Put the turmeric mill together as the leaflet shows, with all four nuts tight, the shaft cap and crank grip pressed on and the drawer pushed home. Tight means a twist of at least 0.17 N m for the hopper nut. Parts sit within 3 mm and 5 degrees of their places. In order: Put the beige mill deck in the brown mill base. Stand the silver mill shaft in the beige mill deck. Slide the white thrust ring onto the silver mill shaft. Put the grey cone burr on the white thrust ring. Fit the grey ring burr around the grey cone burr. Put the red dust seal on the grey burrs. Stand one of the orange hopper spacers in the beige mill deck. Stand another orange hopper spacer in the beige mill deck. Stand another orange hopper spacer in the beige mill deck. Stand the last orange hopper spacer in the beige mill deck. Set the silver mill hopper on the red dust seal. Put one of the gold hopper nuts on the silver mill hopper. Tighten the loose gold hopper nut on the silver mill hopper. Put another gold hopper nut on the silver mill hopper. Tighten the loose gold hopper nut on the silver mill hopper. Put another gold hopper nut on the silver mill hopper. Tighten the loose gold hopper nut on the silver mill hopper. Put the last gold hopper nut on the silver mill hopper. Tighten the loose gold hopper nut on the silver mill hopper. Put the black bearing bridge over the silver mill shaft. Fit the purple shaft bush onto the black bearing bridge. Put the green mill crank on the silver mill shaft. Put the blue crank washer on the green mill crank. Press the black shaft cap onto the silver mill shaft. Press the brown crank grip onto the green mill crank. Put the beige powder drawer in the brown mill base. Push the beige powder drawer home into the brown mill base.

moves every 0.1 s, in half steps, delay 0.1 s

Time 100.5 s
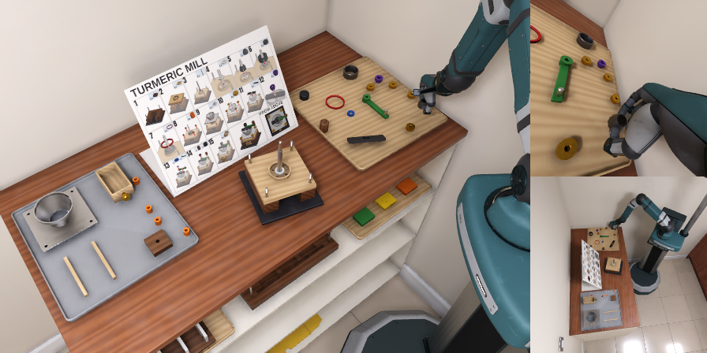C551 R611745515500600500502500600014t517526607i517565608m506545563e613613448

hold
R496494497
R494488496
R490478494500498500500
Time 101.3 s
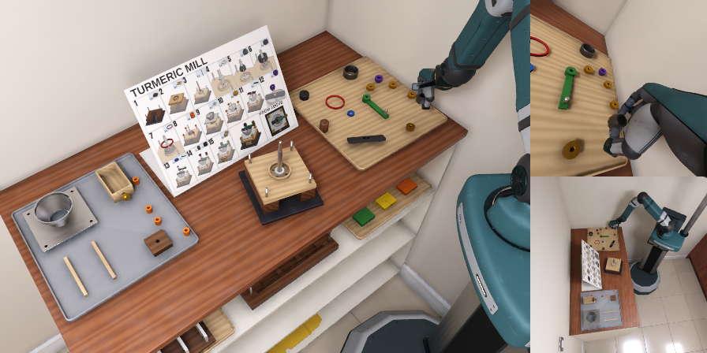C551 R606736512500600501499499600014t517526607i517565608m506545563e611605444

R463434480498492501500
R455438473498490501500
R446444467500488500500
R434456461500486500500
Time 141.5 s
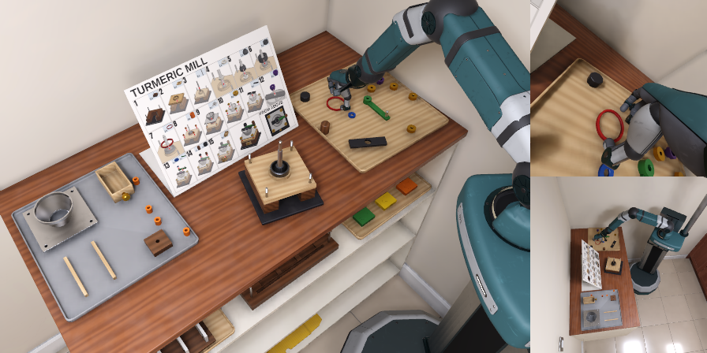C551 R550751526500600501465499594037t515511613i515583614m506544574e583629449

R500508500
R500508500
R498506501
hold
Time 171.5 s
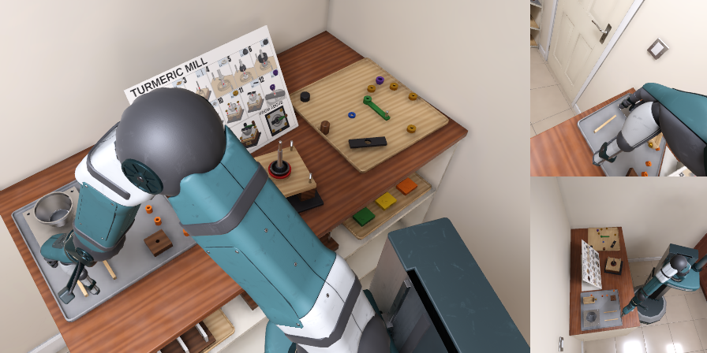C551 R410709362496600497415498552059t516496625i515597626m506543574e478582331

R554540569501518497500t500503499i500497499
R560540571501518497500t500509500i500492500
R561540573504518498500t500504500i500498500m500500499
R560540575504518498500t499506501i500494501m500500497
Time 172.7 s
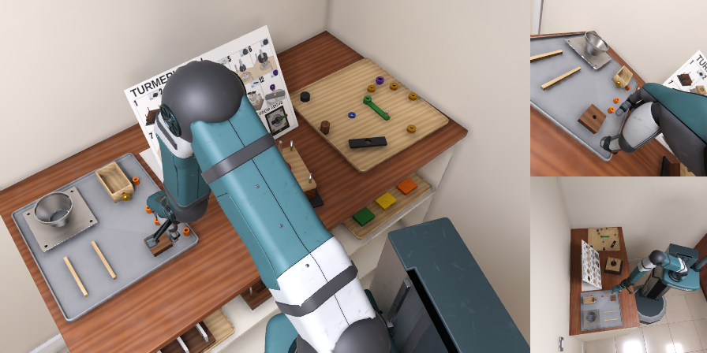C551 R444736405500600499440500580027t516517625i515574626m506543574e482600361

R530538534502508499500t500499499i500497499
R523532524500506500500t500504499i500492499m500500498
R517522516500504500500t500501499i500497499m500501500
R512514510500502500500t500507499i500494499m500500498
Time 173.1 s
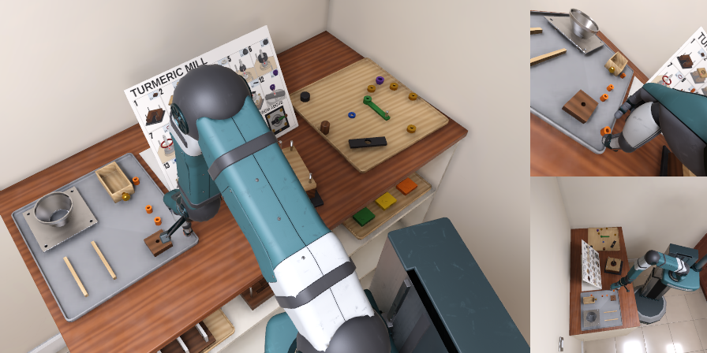C551 R449743410500600499444501583019t516522624i515567625m506543573e483606367

R505506506m500500497
Rt500499500i500501500m500500501
R502500499500500500500t500502500i500498500m500500501
Rt500499501i500504501m500500502
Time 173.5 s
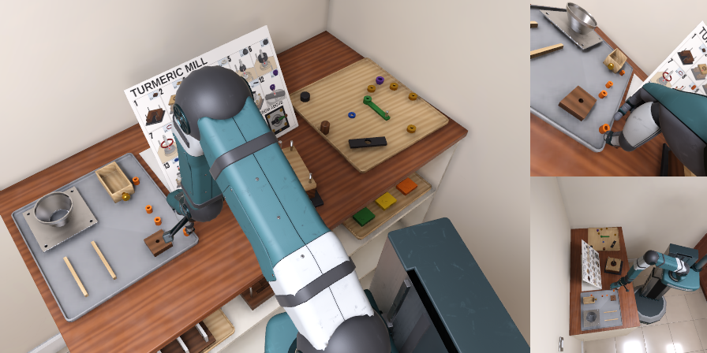C551 R450743411500600500445500583015t515524624i516566625m506543573e483606368

Rm500500502
hold
R500502500m500500501
R498506501
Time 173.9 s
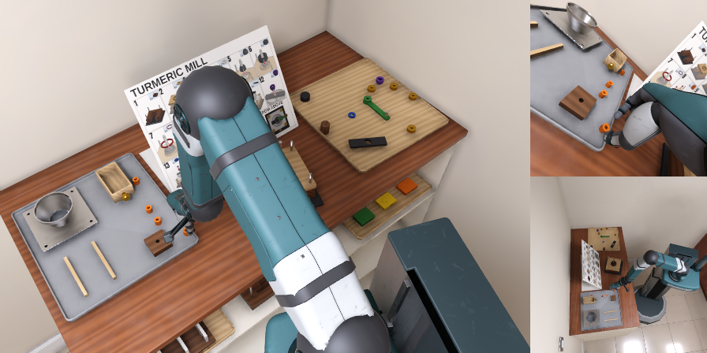C551 R450744411500600500445500583017t515524624i516569625m506543574e483606368

R498512501
R500516500
R501518502
R501518502
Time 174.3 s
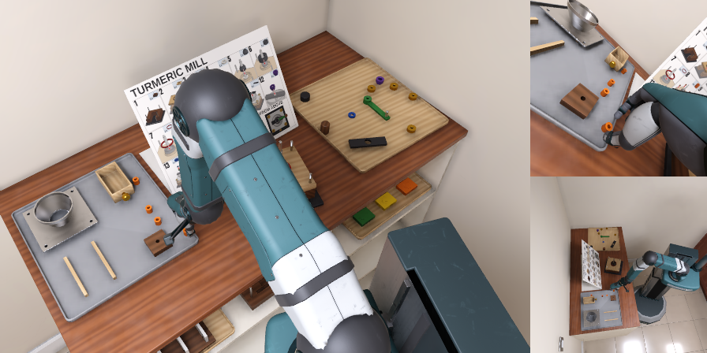C551 R449747411500600500445500583017t515524624i516569625m506543574e482609369

R500518500
R500514500
R500510500
R500508500
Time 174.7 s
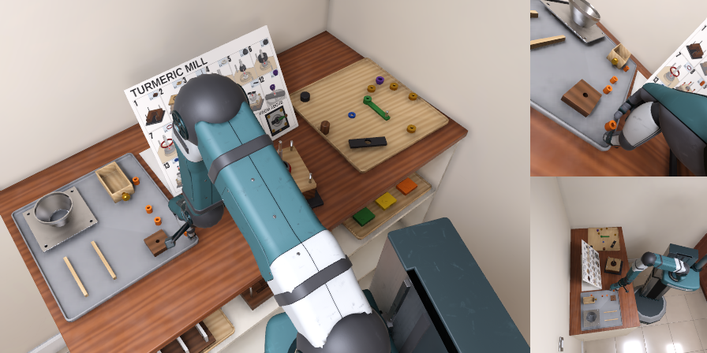C551 R449750411500600500445500583017t515524624i516569625m506543574e481612370

hold
R500502500
hold
hold
hold
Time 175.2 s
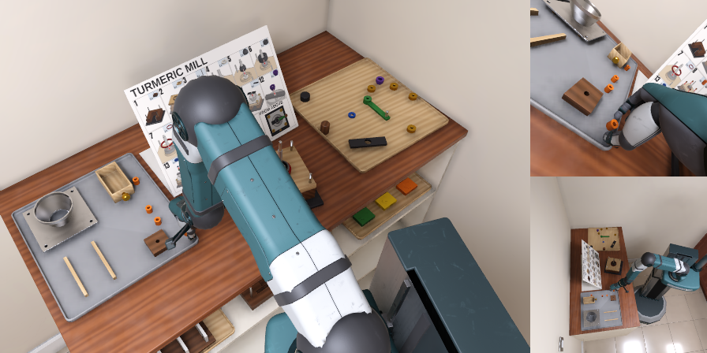C551 R449751411500600500445500583017t515524624i516569625m506543574e481613371

Rt500505500i500495500
hold
Rt500505500
Rt500505500i500495500
Ri500495500
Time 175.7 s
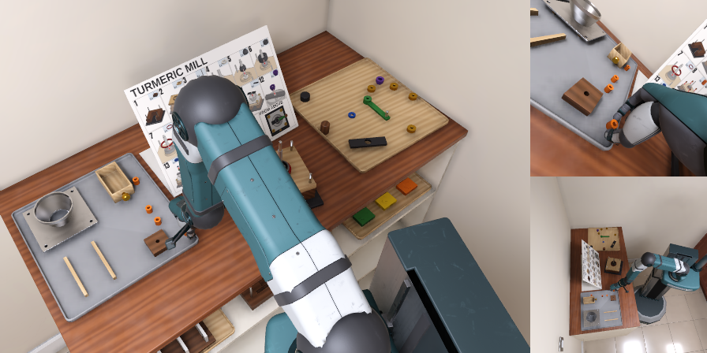C551 R449750411500600500445500583009t516530624i516564626m506543574e481613371

Rt500504500i500495500
Rt499504500i500494500
Rt499500500i500498500
Rt500504498i501495498m500500499
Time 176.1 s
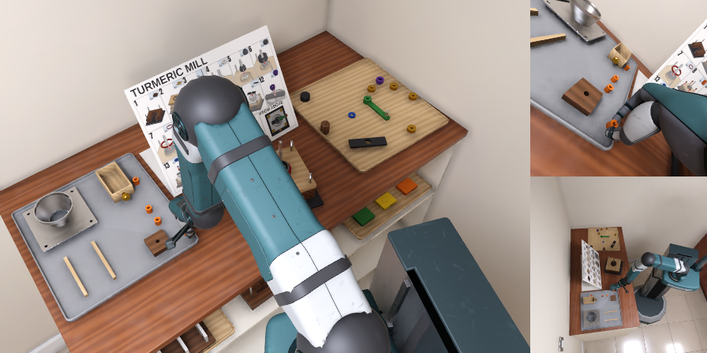C551 R449750411500600500445500583004t515532625i515559626m506543574e481613371

Rt501508497i501492497m500500497
Rt501510497i501492497
Rm500500497
Rm500500497
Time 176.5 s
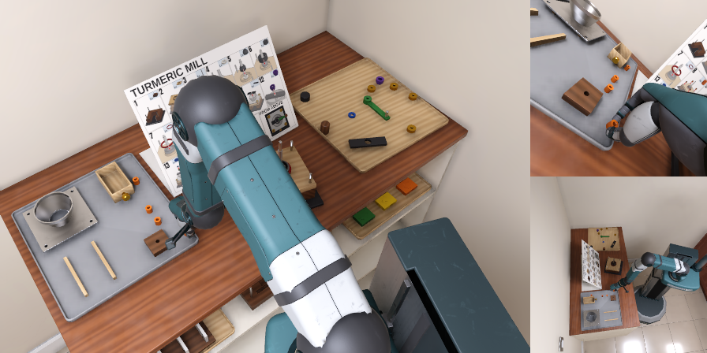C551 R449750411500600500445500583003t515533624i516558625m506544571e481613371

Rm500500497
Rm500500497
hold
Rm500500497
R500498500
R500496500
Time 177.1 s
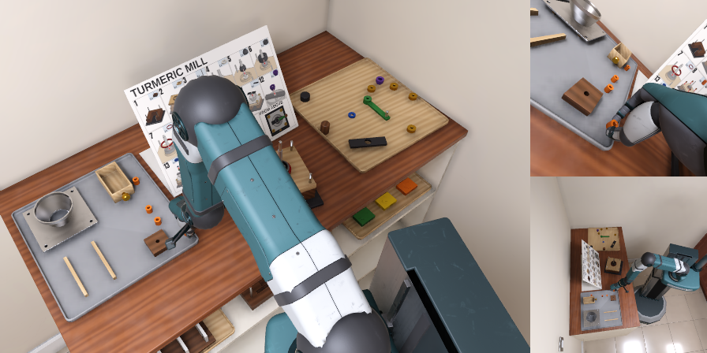C551 R449750411500600500445500583003t515533624i516558625m507544567e481613371

R500490500m500500497
R502486499
R501480497
R500476500m500501498
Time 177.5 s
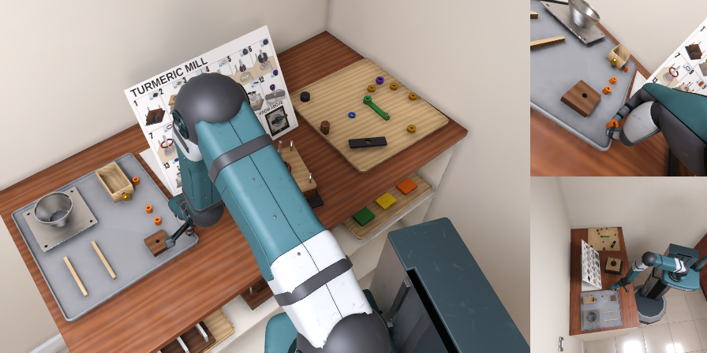C551 R450748411500600500445500583003t515533624i516559625m507544564e482610369

R498472501
R500472500
R500474500
R500480500
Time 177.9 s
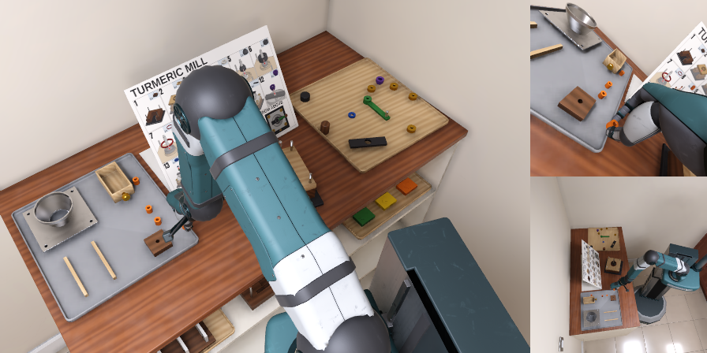C551 R449742411500600500445500583003t515533624i516559625m507545563e483605367

R500484500
hold
hold
hold
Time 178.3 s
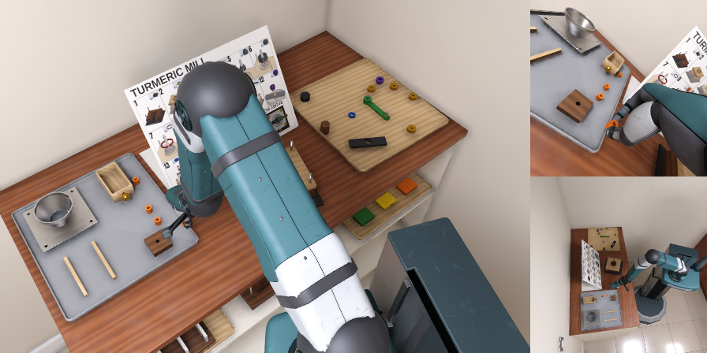C551 R450740411500600500445500583003t515533624i516559625m507545563e484603366

R502494504
R506486508500502500500
R512474512500504500500
R518464513500504500500
R523452520500506500500
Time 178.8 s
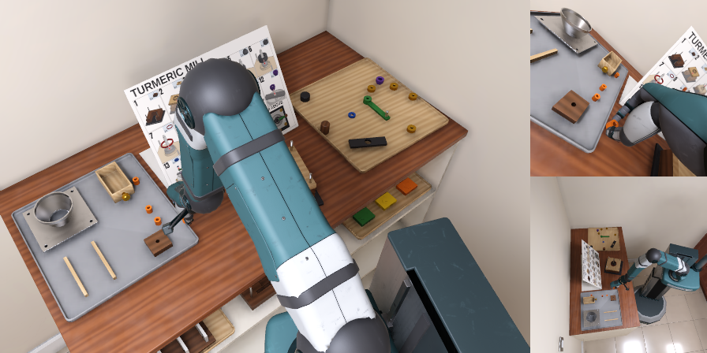C551 R451736413500600500446500584003t515533624i516559625m507545563e487600365

R527444527500508500500
R534432532500510500500
R540422536500512500500
R544418539500512500500
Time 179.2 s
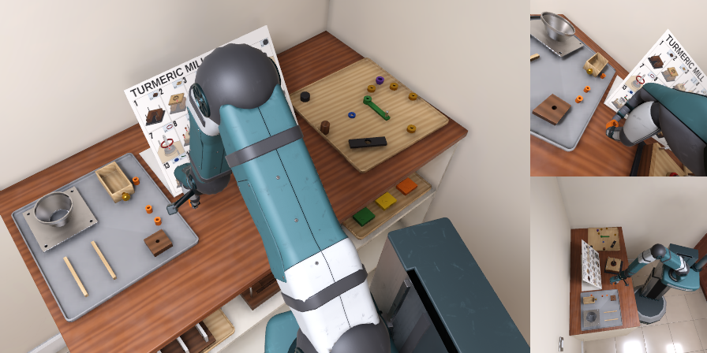C551 R457723419500600500452500588003t515533624i516559625m507545563e495590360

R546420540500512500500
R554434547500514500500
R564452553500516500500
R572472560502518499500
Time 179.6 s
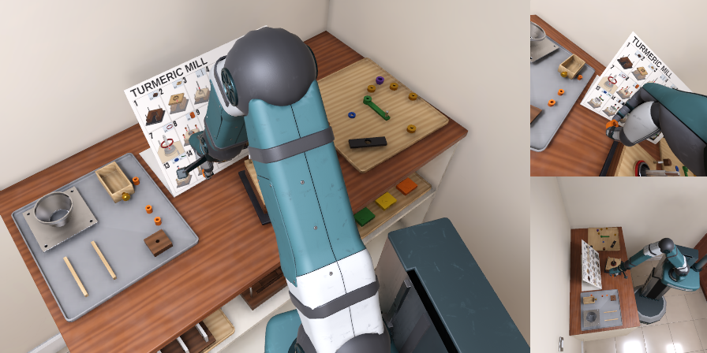C551 R468708428500600500461500592003t515533624i516559625m507545563e504583356

R578486567502520499500
R579496566500520500500
R579498566502520499500
R581498565502518499500
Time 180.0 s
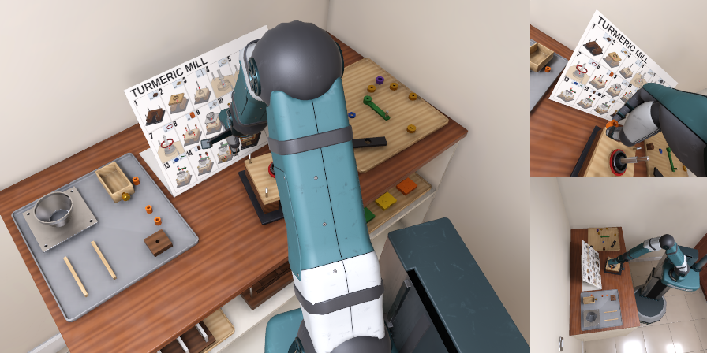C551 R483705441499600501474499597003t515533624i516559625m507545563e510585360

R581496565502518499500
R581496565502516499500
R578500564503516501500
R574514559503516501500
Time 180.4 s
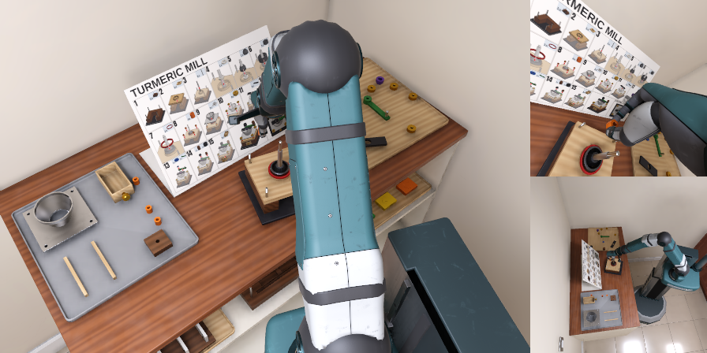C551 R499704455500600501487499599003t515533624i516559625m507545563e516590366

R569530553502512499500
R553548539502508499500
R534558523502506499500
R521558512
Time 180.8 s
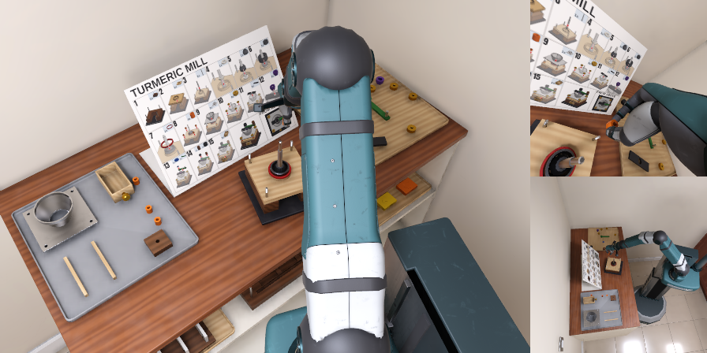C551 R512712465500600502495498600003t515533624i516559625m507545563e520598374

R514552506502502499500
R508544503
R503534501
R500524500t502508498i501492497
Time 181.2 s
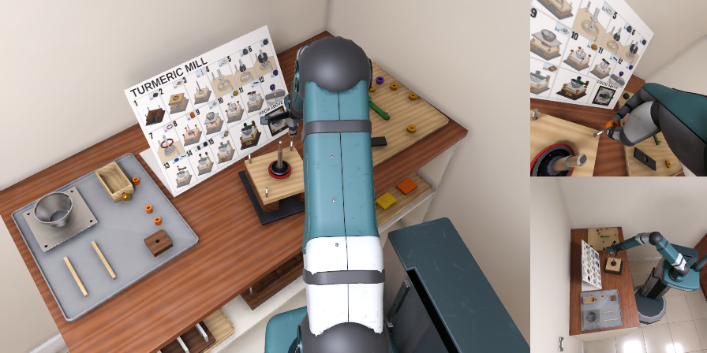C551 R514722467500600502496498600003t515533624i516559625m507545563e521605379

R500516500
hold
hold
hold
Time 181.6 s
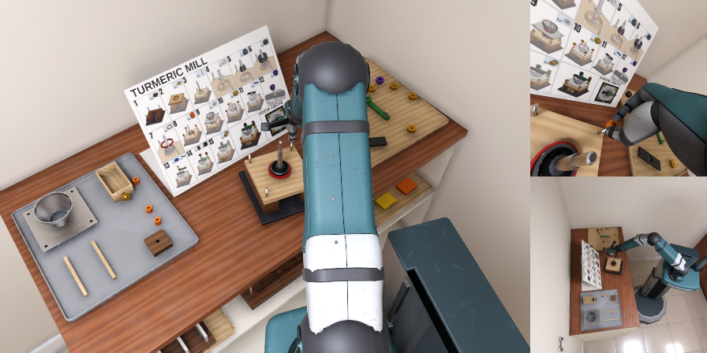C551 R514725467500600503496497600003t517533624i516558625m507545563e521606380

R499500498
R501502497498500501500
R501504497
R501504497497500499500
R499504498
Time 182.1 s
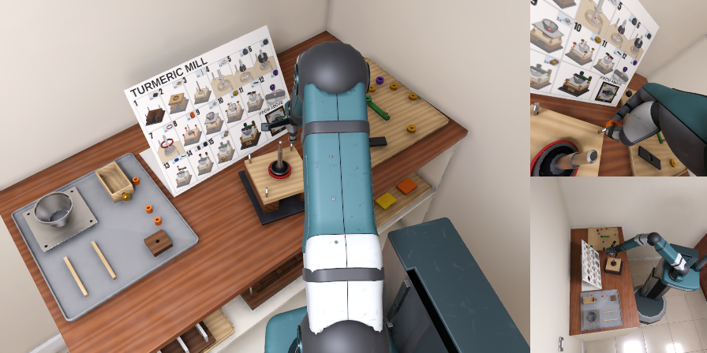C551 R514726466500600502497498600003t517533624i516558625m507545563e521606380

hold
R500502500
R500504500
hold
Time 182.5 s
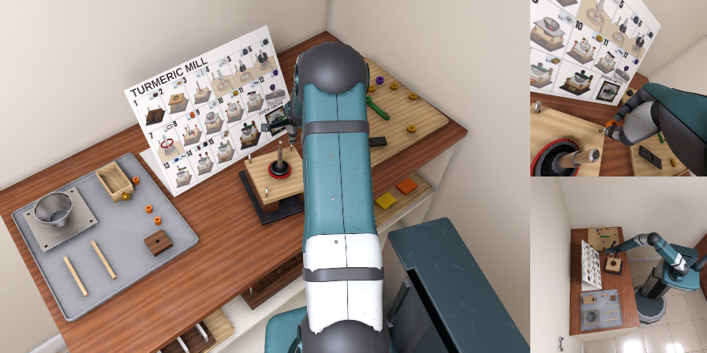C551 R514726466500600501496499600003t517533624i516558625m507545563e521607380

R500504500
R500504500
R500506500
R500506500t499509498
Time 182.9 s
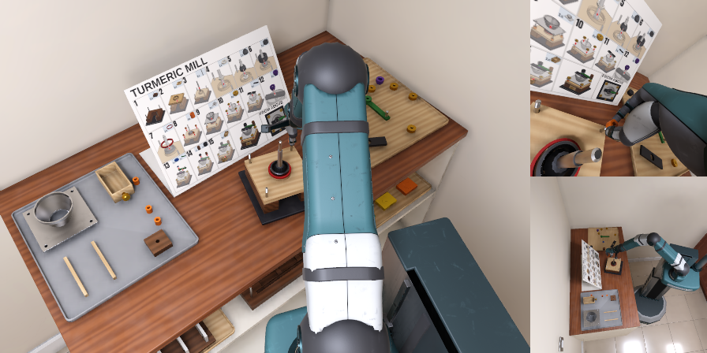C551 R514727466500600501496499600003t517533624i516558625m507545563e521607381

R500508500
R500510500
R500512500
R500512500
